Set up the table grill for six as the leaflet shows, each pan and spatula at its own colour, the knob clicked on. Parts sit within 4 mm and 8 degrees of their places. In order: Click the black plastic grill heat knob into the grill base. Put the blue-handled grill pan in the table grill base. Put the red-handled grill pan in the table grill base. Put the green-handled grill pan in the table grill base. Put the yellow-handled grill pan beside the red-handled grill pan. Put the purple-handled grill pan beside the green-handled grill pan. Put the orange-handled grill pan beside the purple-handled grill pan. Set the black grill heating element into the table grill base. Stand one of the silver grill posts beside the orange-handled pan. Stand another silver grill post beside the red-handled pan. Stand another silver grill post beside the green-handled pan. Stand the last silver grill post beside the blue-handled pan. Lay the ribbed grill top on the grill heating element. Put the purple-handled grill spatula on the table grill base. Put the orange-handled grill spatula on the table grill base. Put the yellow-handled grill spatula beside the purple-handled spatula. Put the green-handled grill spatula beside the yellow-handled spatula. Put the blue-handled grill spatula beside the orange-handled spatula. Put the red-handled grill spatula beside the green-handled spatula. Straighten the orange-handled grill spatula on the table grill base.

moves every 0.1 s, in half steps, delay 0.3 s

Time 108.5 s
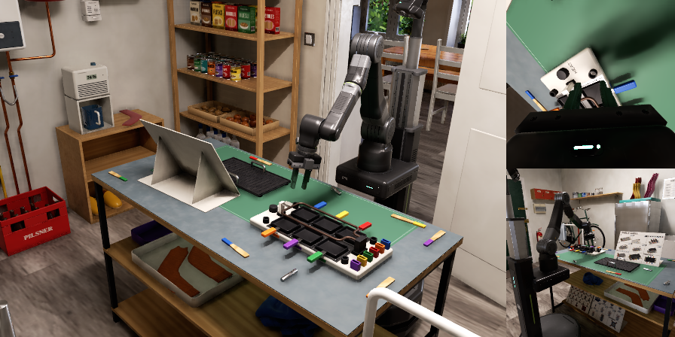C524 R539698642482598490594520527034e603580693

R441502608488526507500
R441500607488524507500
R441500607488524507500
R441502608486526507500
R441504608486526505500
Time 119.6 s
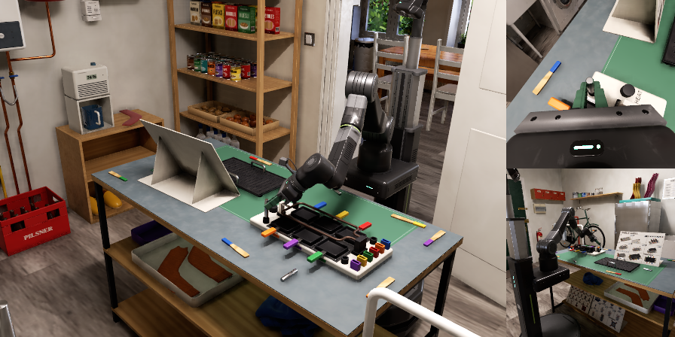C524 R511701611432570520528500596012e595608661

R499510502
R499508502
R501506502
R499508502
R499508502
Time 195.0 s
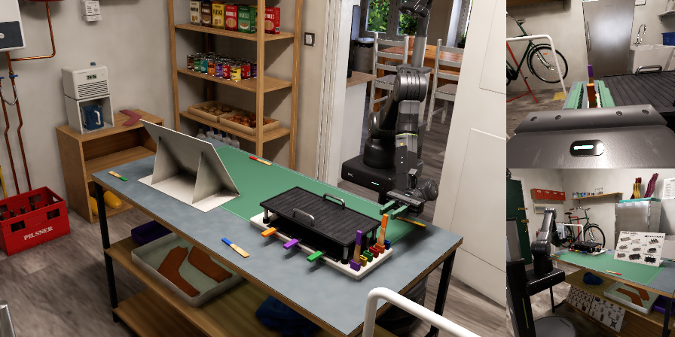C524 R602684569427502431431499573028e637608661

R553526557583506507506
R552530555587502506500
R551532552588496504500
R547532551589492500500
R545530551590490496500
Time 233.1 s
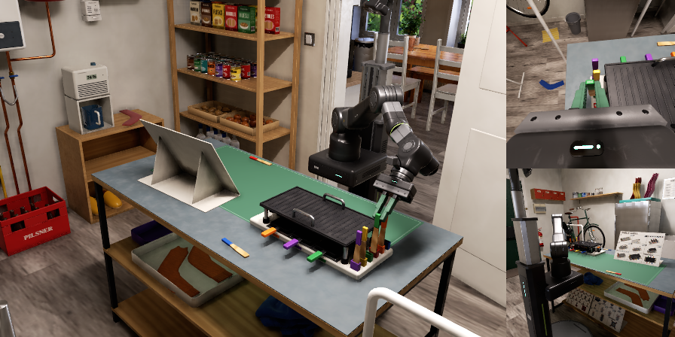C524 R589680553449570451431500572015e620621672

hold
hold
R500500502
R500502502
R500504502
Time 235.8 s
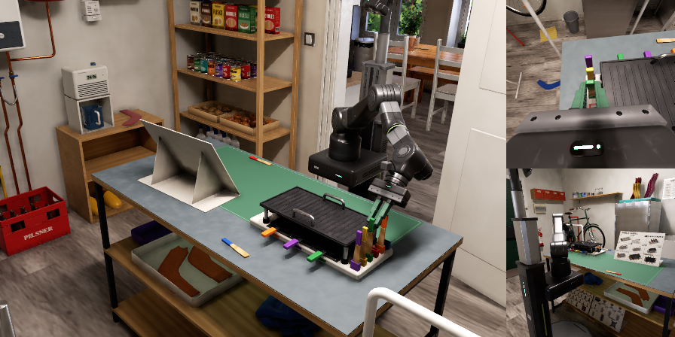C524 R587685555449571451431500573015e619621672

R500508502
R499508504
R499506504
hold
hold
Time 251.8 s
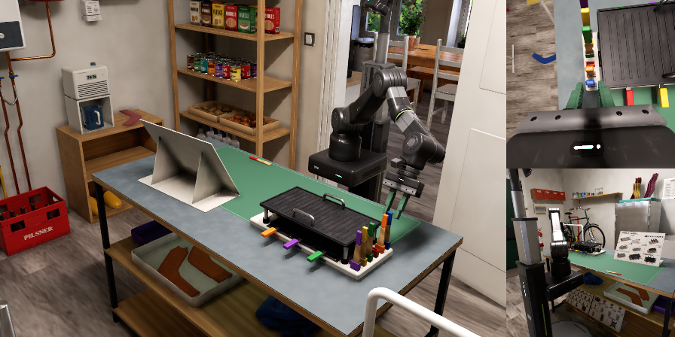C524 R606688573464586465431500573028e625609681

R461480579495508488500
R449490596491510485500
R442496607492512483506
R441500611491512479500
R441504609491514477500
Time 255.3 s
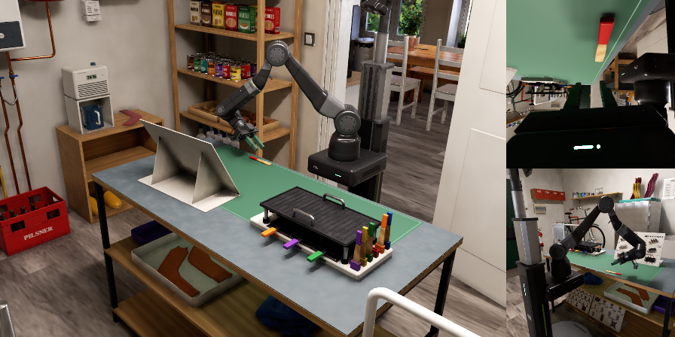C524 R508707762560552440567508574034e527602776

R497508514
hold
R502500500500500500500
hold
R502506499
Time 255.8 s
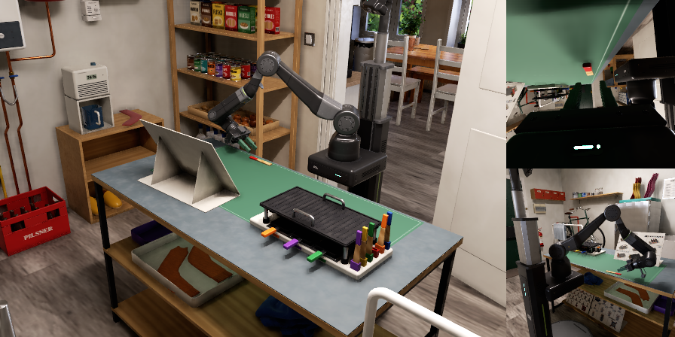C524 R502714774564549440568501573034e520613784

R501520496
R499530496
R499530498500500498500
R498524500
R500518500
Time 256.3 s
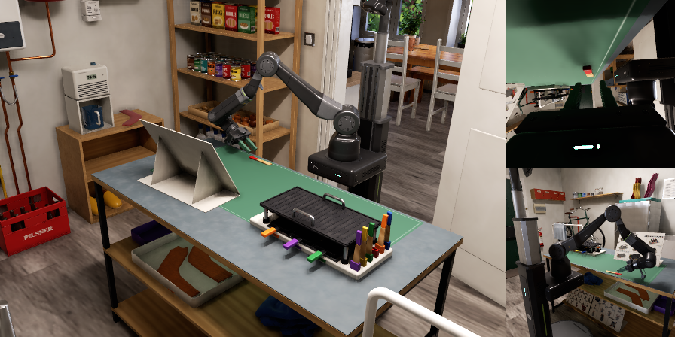C524 R502716774564548440569501573034e518615784

R502512500
hold
hold
R502500499502500500466
hold
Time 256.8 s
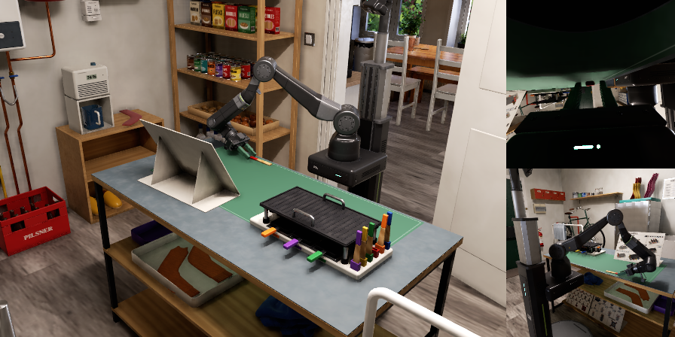C524 R501722774564548440568500573034e515620784

hold
hold
hold
hold
hold
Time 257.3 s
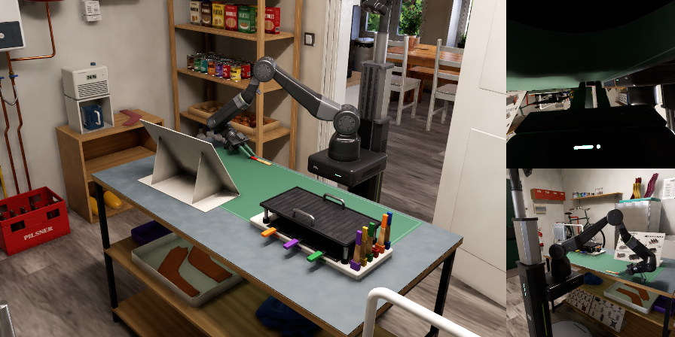C524 R501722773564548440568500573015e516620784

hold
R502482500
R502460500
R502444500
R502438500
R502434499498498501500
R506434491497498505500
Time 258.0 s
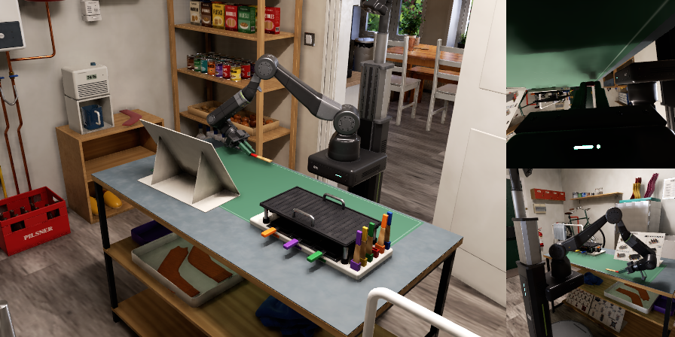C524 R501717774564549440569499573015e517617784

R516430469497496514500
R526424447495494519500
R534428422494492525500
R540436407492490531500
R544442400493490535500
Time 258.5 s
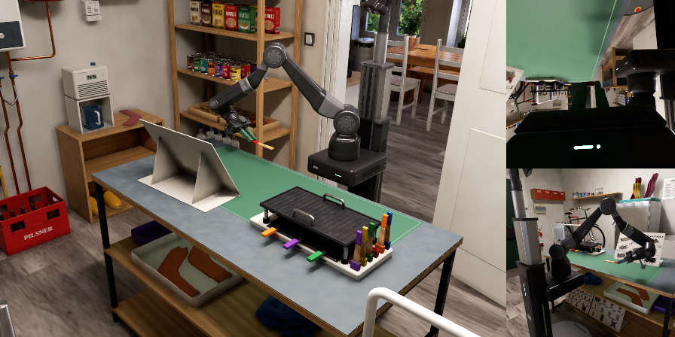C524 R503698769562552441566506574015e526603781

R545448398493488537500
R547454396492484541500
R547460396493482544500
R548464392495482544500
R548466391497480545500
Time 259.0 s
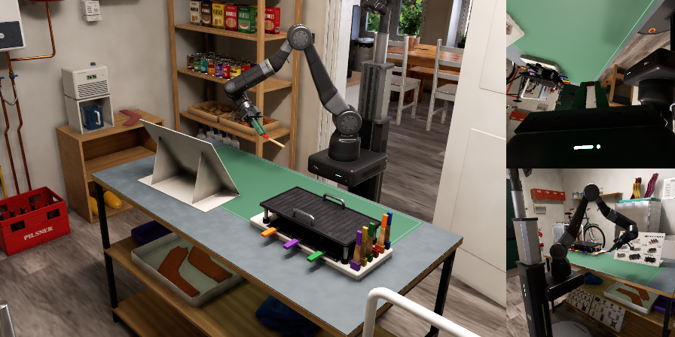C524 R514683743549566443552530580015e550582766

R548466392496478547500
R547468394498476547500
R546470394500476548500
R546470392500474548500
R544470392503474546500
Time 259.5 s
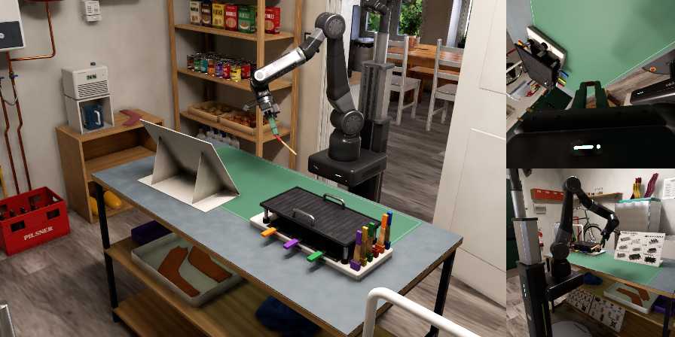C524 R527673713528581448518549586015e580569757

R544472392505474545500
R545474390508474543500
R545476390508474543500
R545476388509474539500
R543478387509476537500
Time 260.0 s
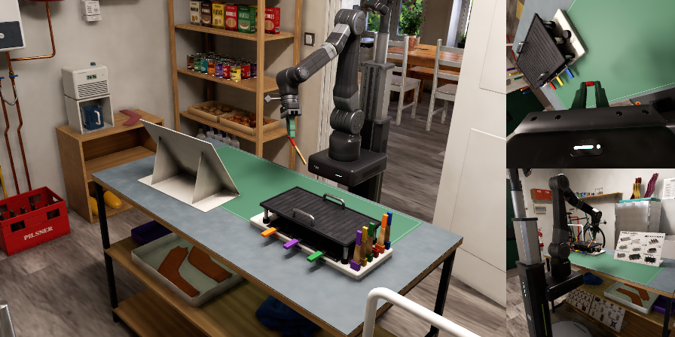C524 R539666684503590456476544587015e600565759

R544482385512478536500
R545484388512478532500
R547484388511480530500
R547484390510482525500
R550486391509486521500
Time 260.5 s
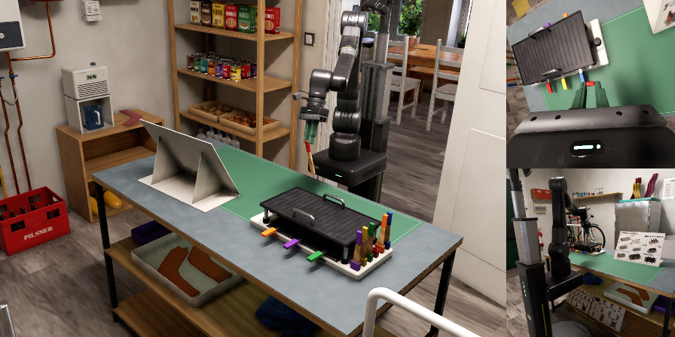C524 R551660653480591464444520581015e602566750

R550488391506488516500
R553492390
R553494390500498502500
R552494392
R552494393
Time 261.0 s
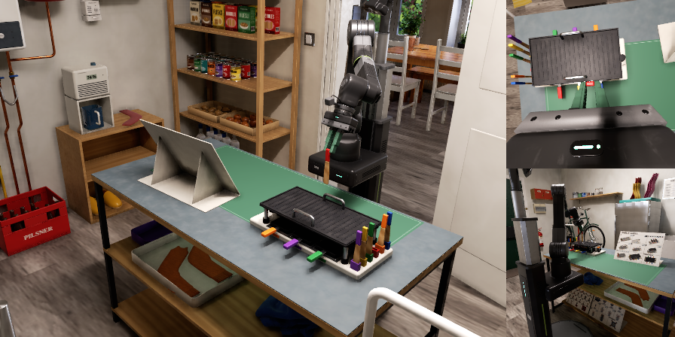C524 R565656623466589468431500573015e605572728

R550496391
R549500389
R551506389
R552514392
R548524399
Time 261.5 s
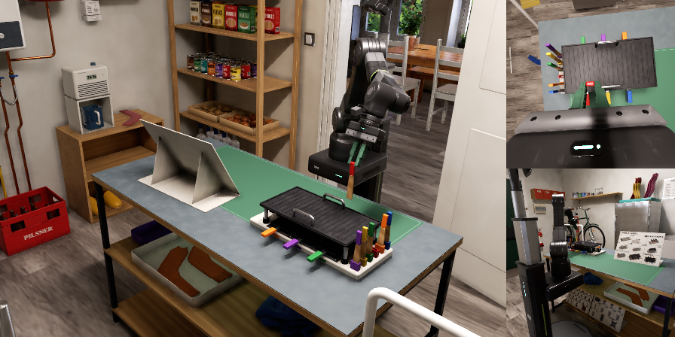C524 R579655592466589468431500573015e610585703

R541532411
R527544441
R516554469
R505554489
R500556498
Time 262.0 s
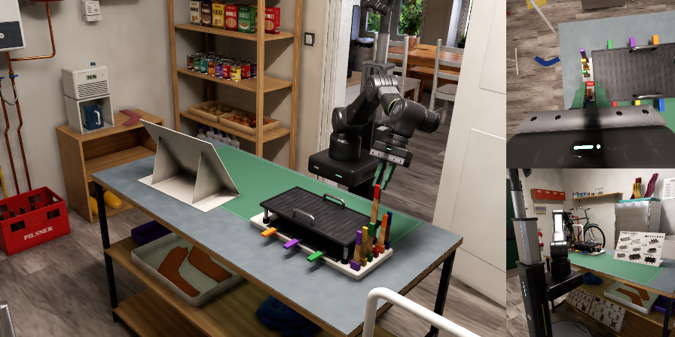C524 R592663564466589468431500573015e617614676

R500550502
R500536502
R499518504
hold
hold
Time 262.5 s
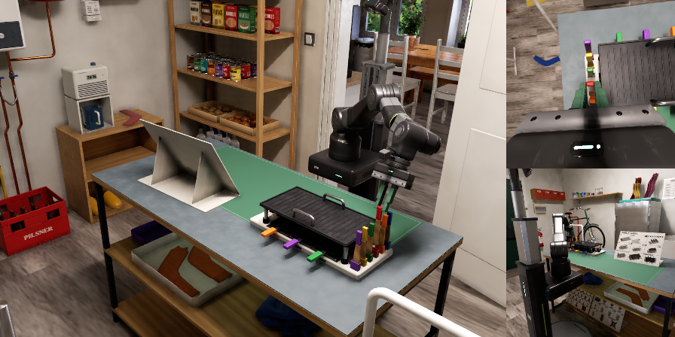C524 R593678561466588468431500573015e618621672

hold
hold
R500500502
R500504502
R500508502
R499508504
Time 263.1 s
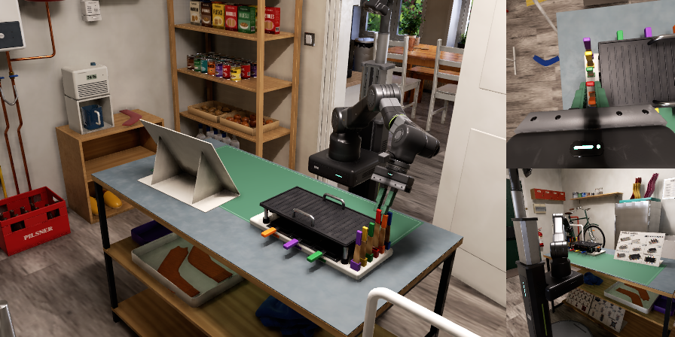C524 R593679561466588467431500573015e618621672

R499508504
R499510504
R500498502500500500500
hold
hold
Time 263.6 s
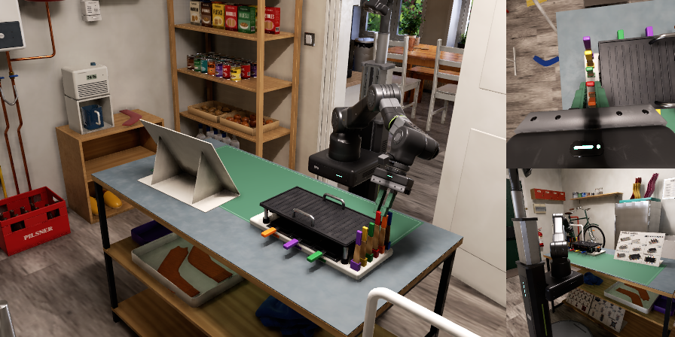C524 R593681561466588467431501573015e618621672

hold
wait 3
R501494502
hold
R501500502
R500506502
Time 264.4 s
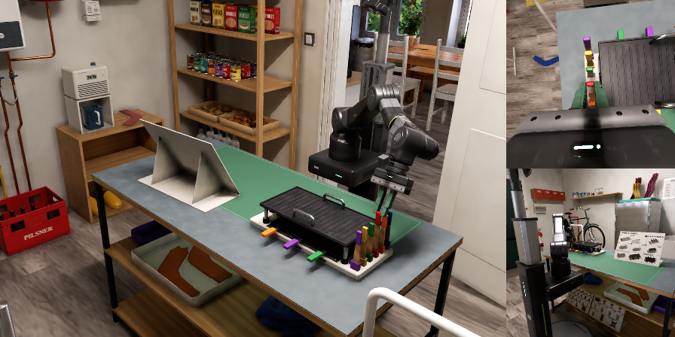C524 R593681561466588467431501573015e618621672

R499510504
R499510504
R501508502
R501508502
R501510504
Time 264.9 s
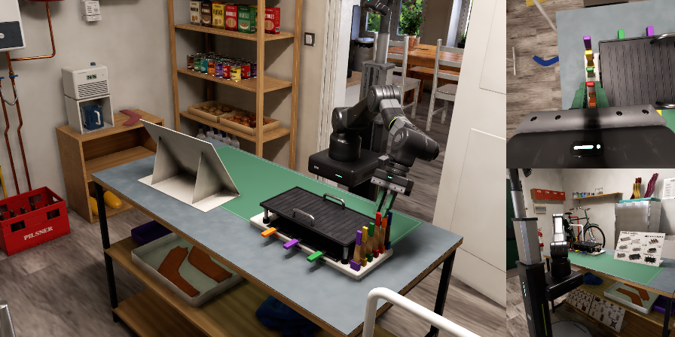C524 R593682561466588467431500573015e618622672

R501510504
R501508502
R501508502
R501510502
R500508502
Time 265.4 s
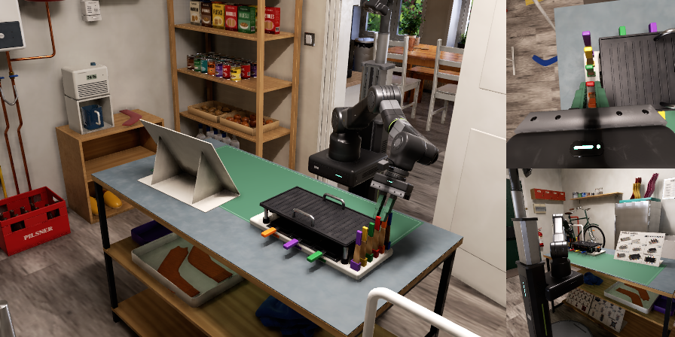C524 R593685561466588467431501573015e618622671

R500504502
hold
hold
R500498502
hold
hold
